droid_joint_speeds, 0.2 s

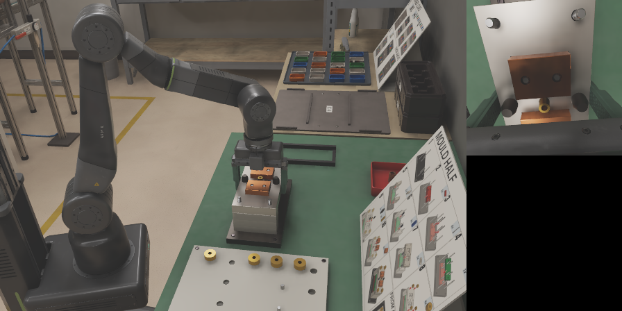R joints -4 22 91 0 67 -66, 493 -35 65, 0 0 -100, 94 -34 0, 104. Torso joints 354. Camera 349 -964 742, 7 85 -53, 99 -13 -7

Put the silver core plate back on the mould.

[0.00, 0.04, 0.05, -0.01, -0.09, -0.04, 0.00, 0.000]
